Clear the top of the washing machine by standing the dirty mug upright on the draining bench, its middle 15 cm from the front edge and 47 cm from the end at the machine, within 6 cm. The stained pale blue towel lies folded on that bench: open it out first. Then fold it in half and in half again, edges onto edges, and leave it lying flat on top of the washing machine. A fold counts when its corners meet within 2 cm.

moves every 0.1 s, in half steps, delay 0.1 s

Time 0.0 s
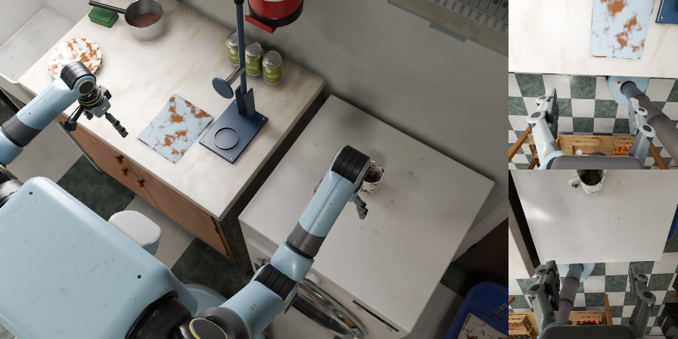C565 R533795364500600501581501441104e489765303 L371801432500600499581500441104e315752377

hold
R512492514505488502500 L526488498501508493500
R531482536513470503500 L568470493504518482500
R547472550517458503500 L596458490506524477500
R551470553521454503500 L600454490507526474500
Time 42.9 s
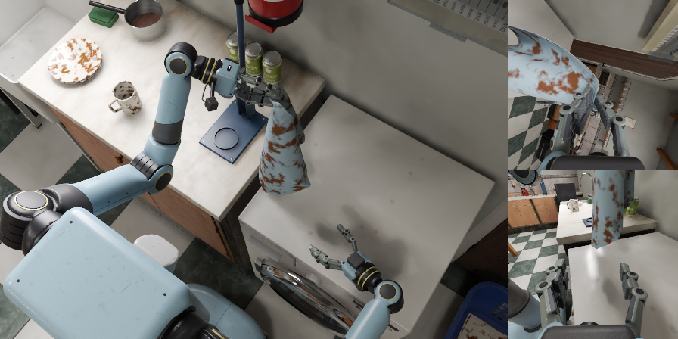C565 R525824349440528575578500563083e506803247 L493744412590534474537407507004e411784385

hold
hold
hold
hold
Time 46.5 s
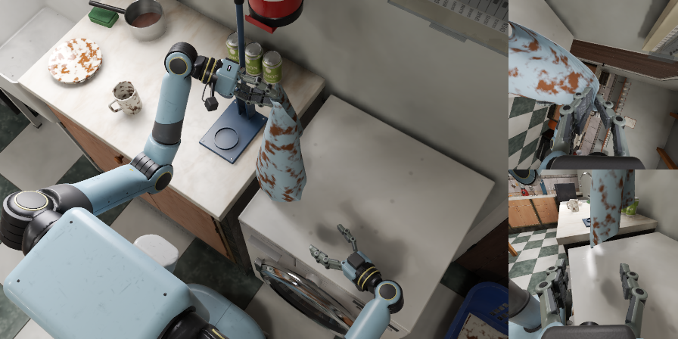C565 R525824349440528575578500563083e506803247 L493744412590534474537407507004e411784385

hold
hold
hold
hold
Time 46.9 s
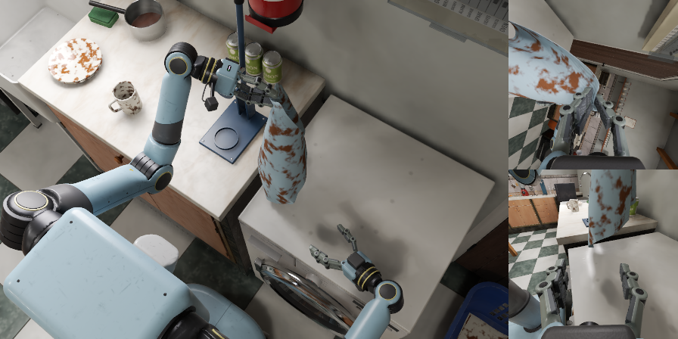C565 R525824349440528575578500563083e506803247 L493744412590534474537407507004e411784385

hold
hold
hold
hold
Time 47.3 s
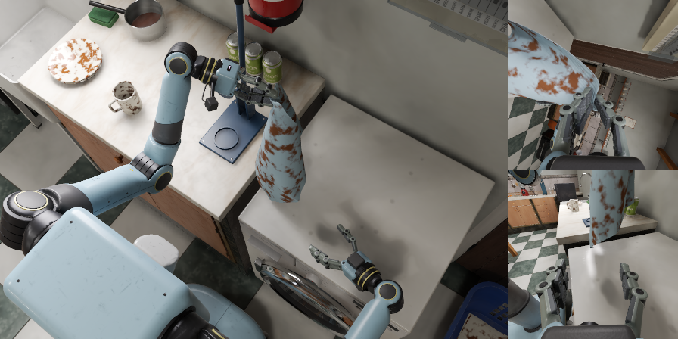C565 R525824349440528575578500563083e506803247 L493744412590534474537407507004e411784385

hold
hold
hold
hold
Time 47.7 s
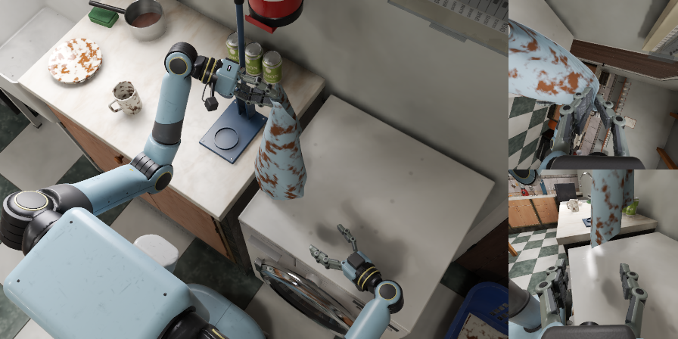C565 R525824349440528575578500563083e506803247 L493744412590534474537407507004e411784385

hold
hold
hold
hold
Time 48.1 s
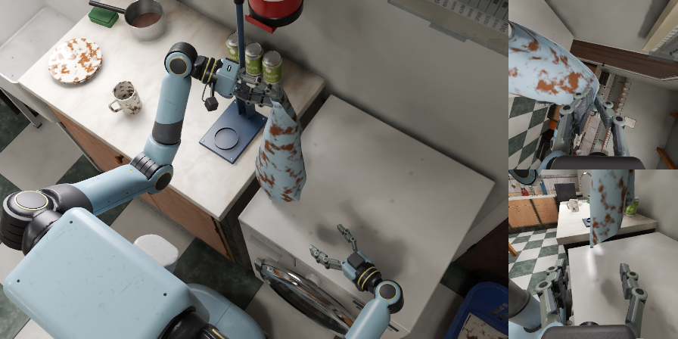C565 R525824349440528575578500563083e506803247 L493744412590534474537407507004e411784385

hold
hold
hold
hold
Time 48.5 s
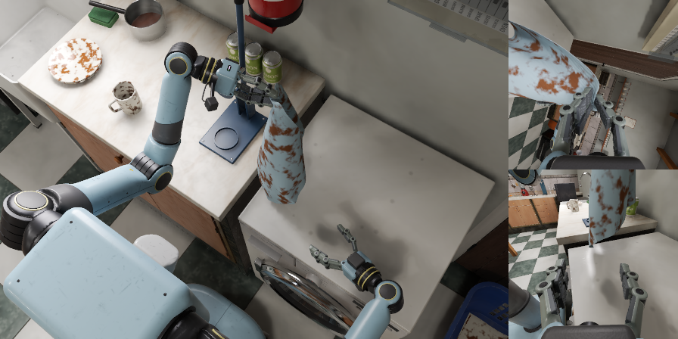C565 R525824349440528575578500563083e506803247 L493744412590534474537407507004e411784385

hold
hold
hold
hold
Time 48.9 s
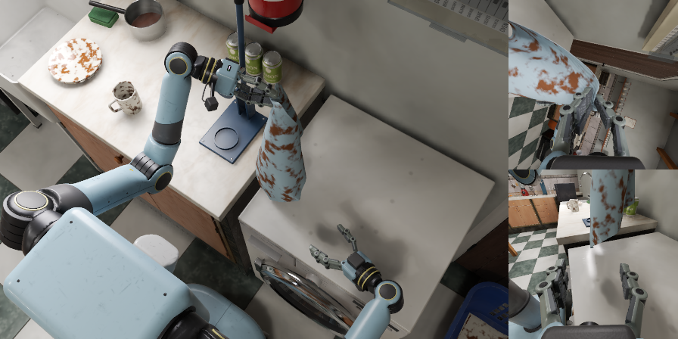C565 R525824349440528575578500563083e506803247 L493744412590534474537407507004e411784385

hold
hold
hold
L502474490509516496500
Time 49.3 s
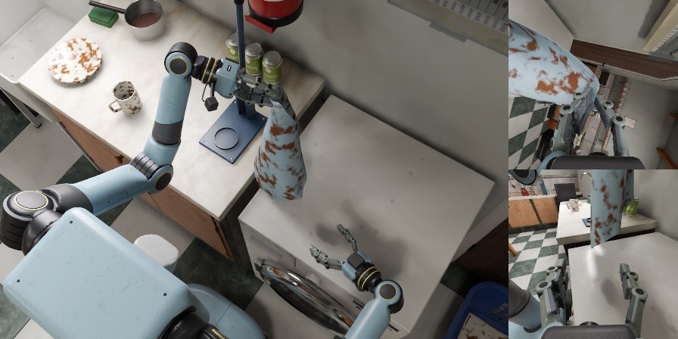C565 R525824349440528575578500563083e506803247 L493744412590534474537407507004e411784385

L504452480518532491500
L505456478519538488500
L506472477518538487500
L506486477518538487500
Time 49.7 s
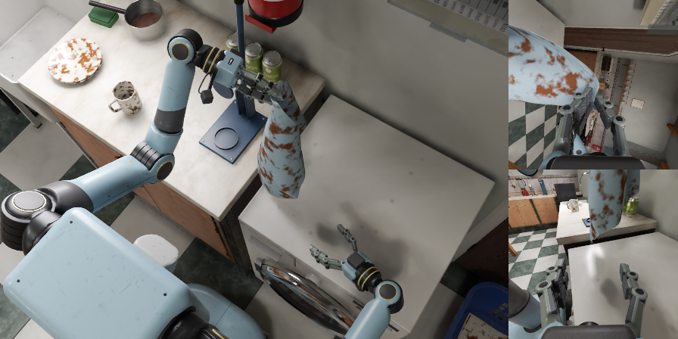C565 R525824349440528575578500563083e506803247 L494736408585532457530405488004e413777390

L507494479518538487500
L508498480518538487500
L508500480517536489500
L506504481515532490500
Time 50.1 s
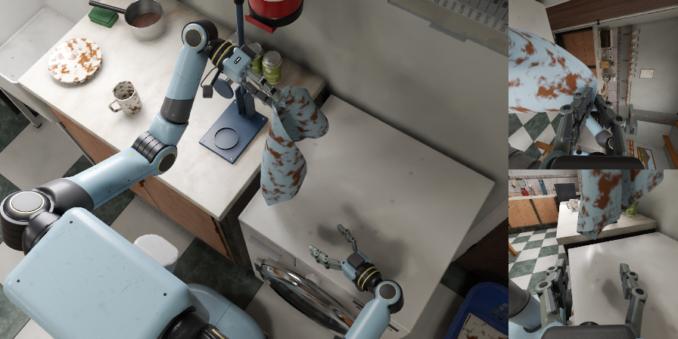C565 R525824349440528575578500563083e506803247 L496735404573531439514406469004e416770392

L504508485513528491500
L502516490510520493500
L502524495505510497500
L501532497502504499500
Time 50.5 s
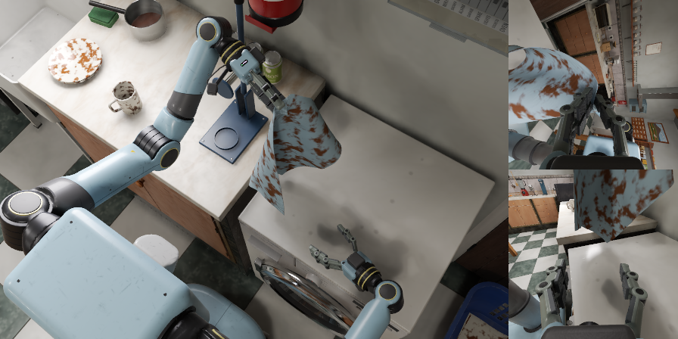C565 R525824349440528575578500563083e506803247 L497738401562532429501408460004e419765393

L499530498
L499520498
hold
hold
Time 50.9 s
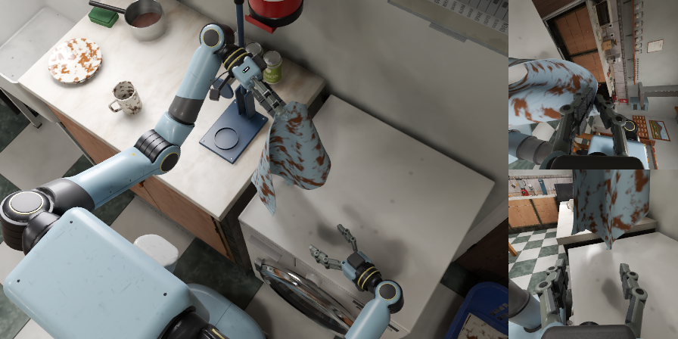C565 R525824349440528575578500563083e506803247 L497743400562532428501409460004e418768391

L498498501
L498498501
hold
hold
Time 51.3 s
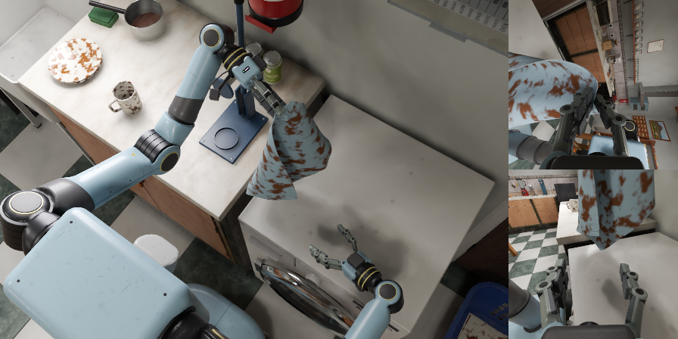C565 R525824349440528575578500563083e506803247 L497743401562532428501409459004e418768391

L497496499
hold
hold
L500500500
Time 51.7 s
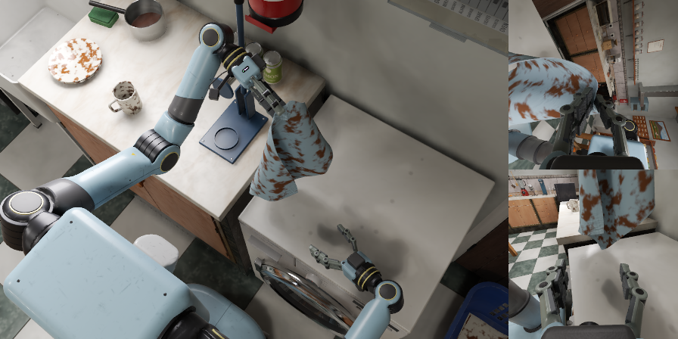C565 R525824349440528575578500563083e506803247 L497743401562532428501409459004e418768392

hold
hold
hold
hold
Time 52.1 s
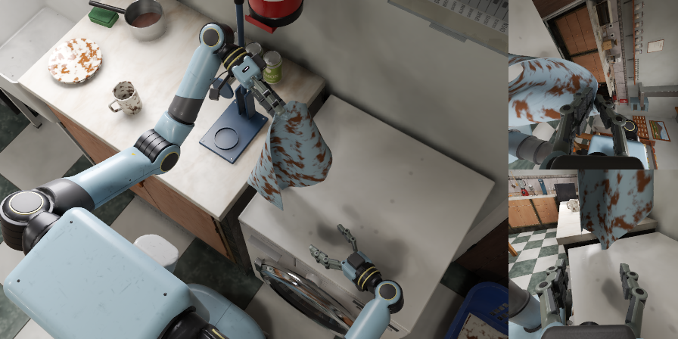C565 R525824349440528575578500563083e506803247 L497743401562532428501409459004e418768392

hold
hold
hold
hold
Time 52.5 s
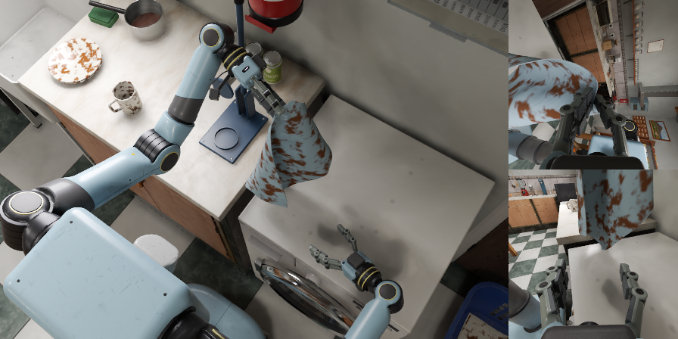C565 R525824349440528575578500563083e506803247 L497743401562532428501409459004e418768392

hold
hold
hold
hold
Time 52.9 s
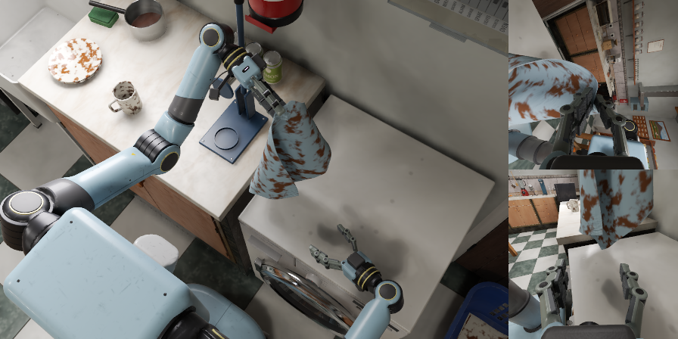C565 R525824349440528575578500563083e506803247 L497743401562532428501409459004e418768392

hold
hold
hold
hold
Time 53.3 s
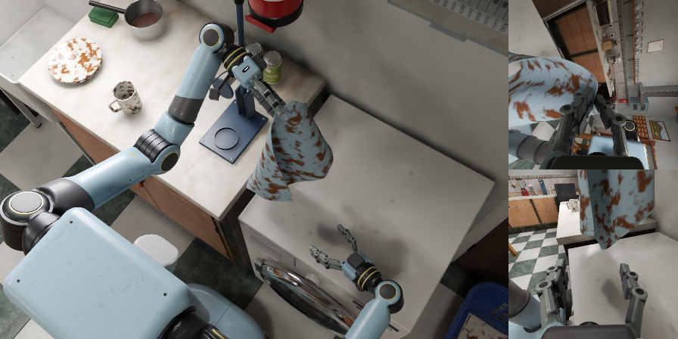C565 R525824349440528575578500563083e506803247 L497743401562532428501409459004e418768392

hold
hold
hold
hold
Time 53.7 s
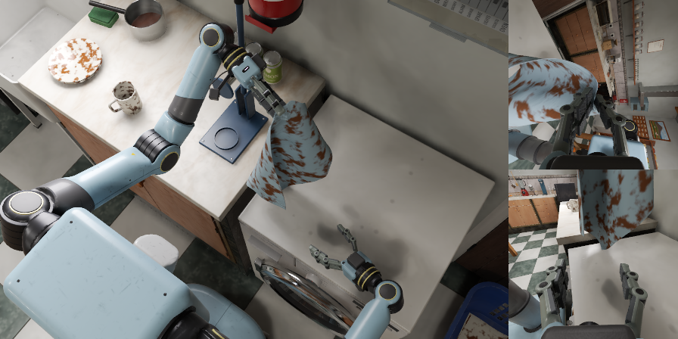C565 R525824349440528575578500563083e506803247 L497743401562532428501409459004e418768392

hold
hold
hold
hold
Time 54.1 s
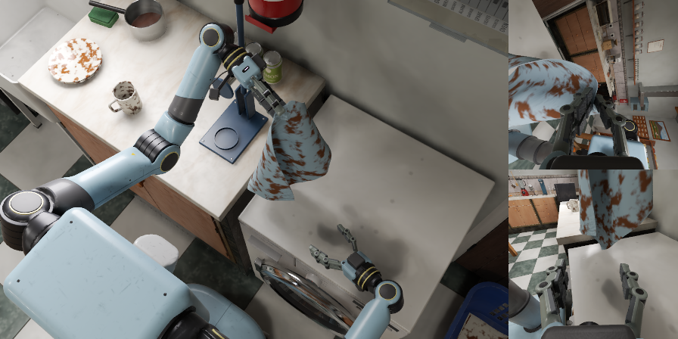C565 R525824349440528575578500563083e506803247 L497743401562532428501409459004e418768392

hold
hold
hold
hold
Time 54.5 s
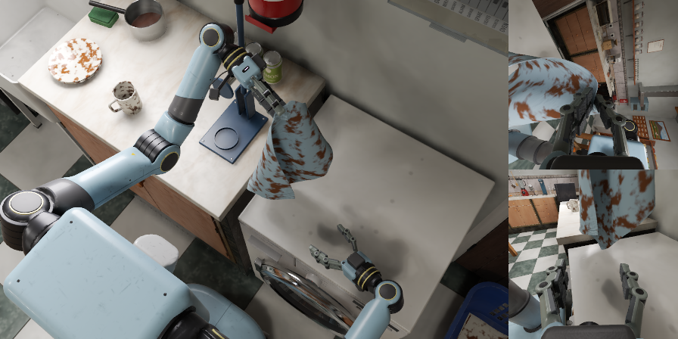C565 R525824349440528575578500563083e506803247 L497743401562532428501409459004e418768392

hold
hold
hold
hold
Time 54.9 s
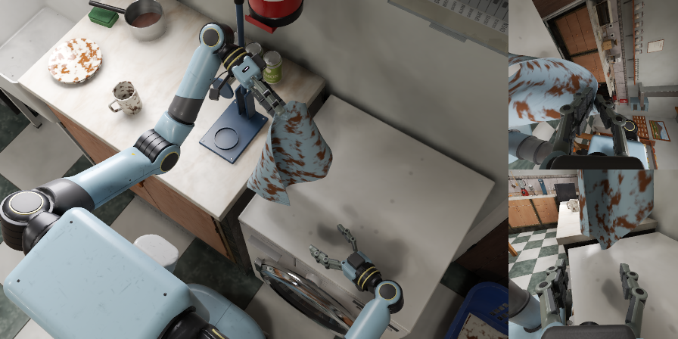C565 R525824349440528575578500563083e506803247 L497743401562532428501409459004e418768392

hold
hold
hold
hold
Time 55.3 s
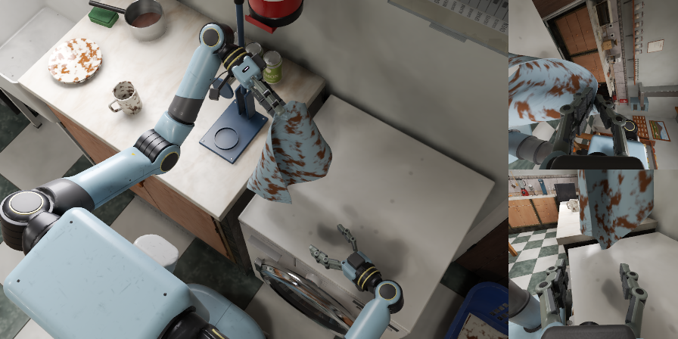C565 R525824349440528575578500563083e506803247 L497743401562532428501409459004e418768392

hold
hold
hold
hold
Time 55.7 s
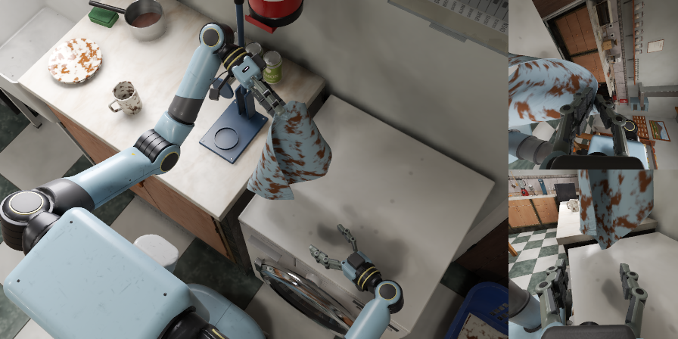C565 R525824349440528575578500563083e506803247 L497743401562532428501409459004e418768392

hold
hold
hold
hold
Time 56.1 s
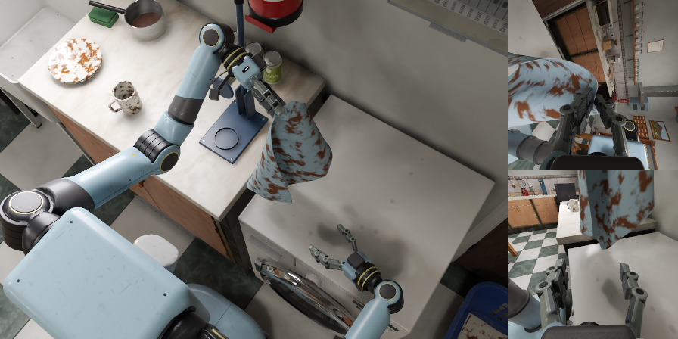C565 R525824349440528575578500563083e506803247 L497743401562532428501409459004e418768392

R487494524497486499493
R475490548496472497487
R470488562496466497500
R471488559496464497489
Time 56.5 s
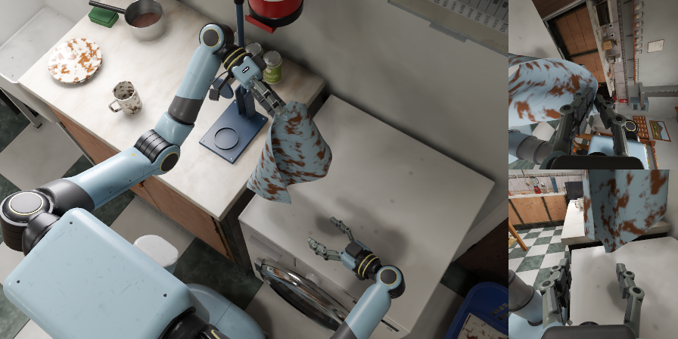C565 R521823356431529566569500573070e506805257 L497743401562533428501409459004e418768391

R472486556498464496500
R471486555497466495493
R472486556497466495500
R475486553496468496500
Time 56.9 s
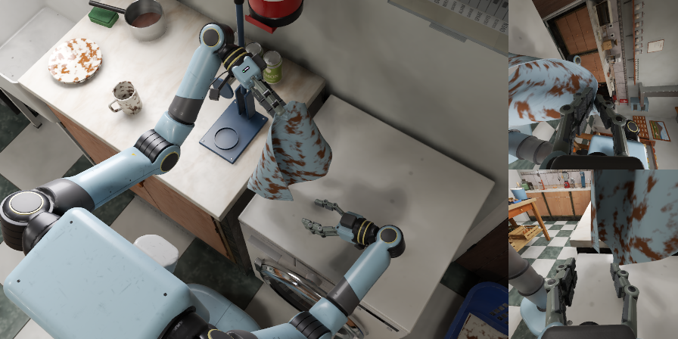C565 R516820369417532545547500588057e507802283 L497743401562533428501409459004e418768391

R483490533496480497500
R494496510499494498500
hold
hold
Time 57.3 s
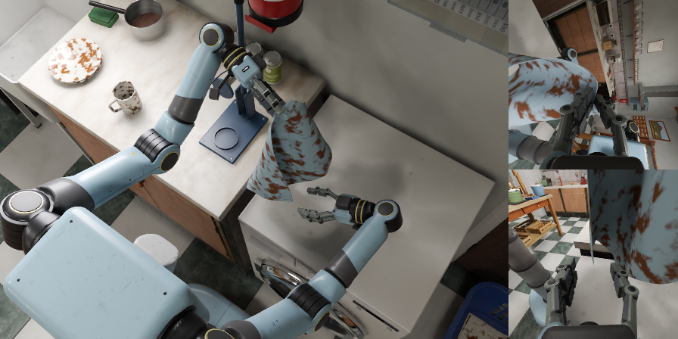C565 R513819375412534533536500593057e508796298 L497743401562532428501409460004e418768392

hold
hold
hold
R499500498
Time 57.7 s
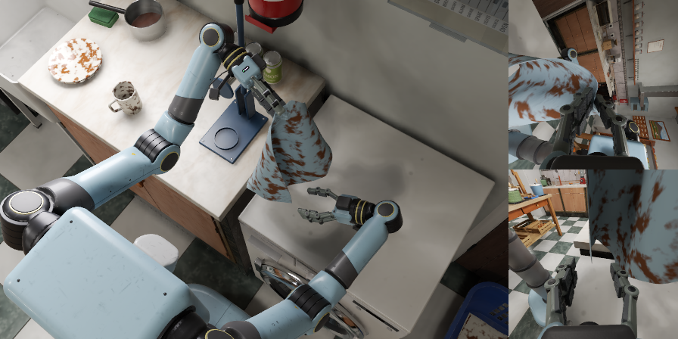C565 R513819375412534534536500593057e508796297 L497743401562532428501409459004e418768392

hold
R498500501
hold
hold
hold
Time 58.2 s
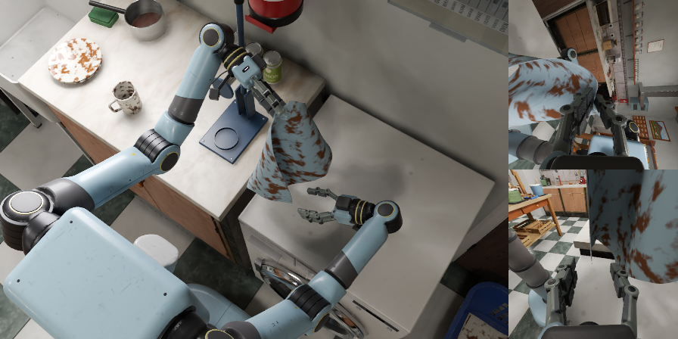C565 R513819375412534534536500593057e508796297 L497743401562532428501409459004e418768392

hold
hold
R480502505
R463506512
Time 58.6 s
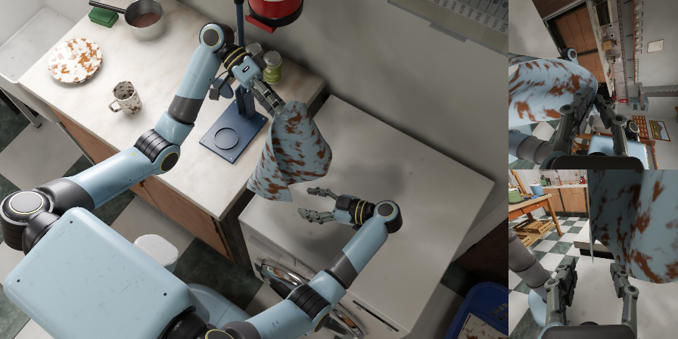C565 R512819375412534534536500593057e508796297 L497743401562532428501409459004e418768392

R455508513
R456506515
R456506515
R460506513
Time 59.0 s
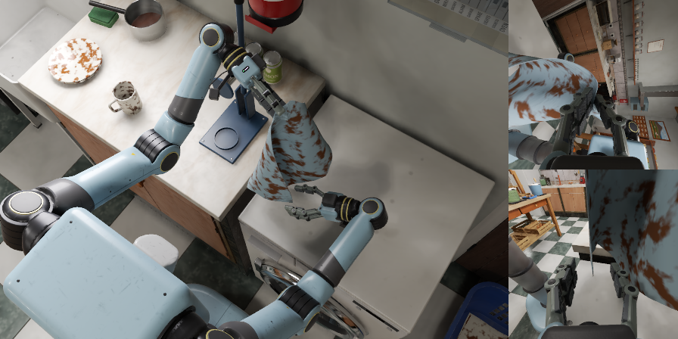C565 R503821378412534534536500593057e502800298 L497743401562532428501409459004e418768392

R474504506
hold
hold
hold
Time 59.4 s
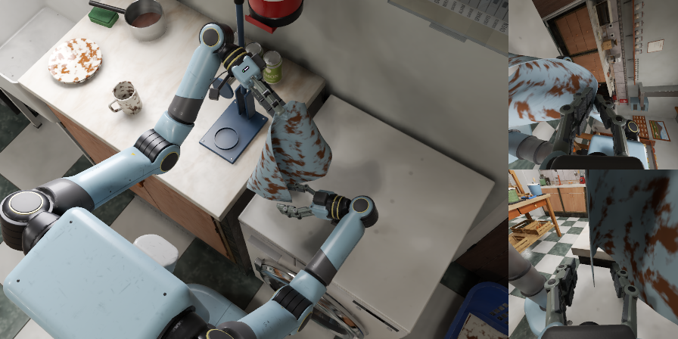C565 R498821379412534534536500593057e498802298 L497743401562532428501409459004e418768392

hold
hold
hold
R500498500500500500460
R500498500500500500460
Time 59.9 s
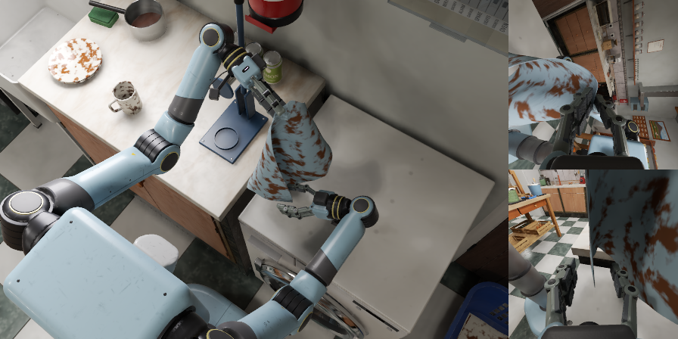C565 R499821379412534534536500593057e498802298 L497743401562532428501409459004e418768392

R498500501500500500460
R497500499500500500460
R499500498500500500466
hold
